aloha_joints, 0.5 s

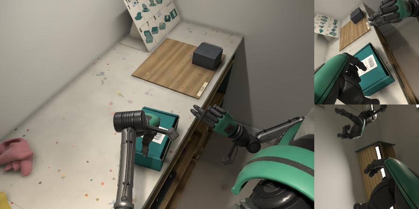R joints 3 47 -56 110 52 59 -82, 401 -93 191, 99 1 13, -10 66 74, 70, tips 15 4 124, 24 89 125, 7 89 125, -10 40 66, -22 39 59. L joints 43 56 -43 118 80 -69 -19, 421 129 206, 0 0 -100, -40 92 0, 48, tips 15 -4 125, 15 -89 126, 6 -44 74, -10 -40 66, -21 -39 59. Torso joints 331. Base. Camera 44 536 906, 47 -54 -70, -74 -68 2
[0.758, 0.970, -0.746, 2.051, 1.401, -1.208, -0.334, 0.50, 0.015, -0.004, 0.125, 0.015, -0.089, 0.126, 0.006, -0.044, 0.074, -0.010, -0.040, 0.066, -0.021, -0.039, 0.059, 0.045, 0.816, -0.979, 1.911, 0.901, 1.029, -1.423, 0.72, 0.015, 0.004, 0.124, 0.024, 0.089, 0.125, 0.007, 0.089, 0.125, -0.010, 0.040, 0.066, -0.022, 0.039, 0.059, 0.331, 0.000, 0.000, 0.000]

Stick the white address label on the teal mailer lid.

done
